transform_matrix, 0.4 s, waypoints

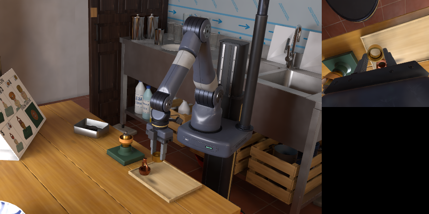R 464 4 69, 0 0 -100, 24 97 0, 46. Camera 1556 733 786, -77 -52 -36, -57 82 6
matrix: -0.972 0.236 0.002 0.464 0.236 0.972 0.002 0.004 -0.001 0.003 -1.000 0.069; gripper: 0.046

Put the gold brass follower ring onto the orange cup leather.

matrix: -0.966 0.257 0.003 0.466 0.257 0.966 0.004 -0.063 -0.002 0.005 -1.000 0.130; gripper: 0.037
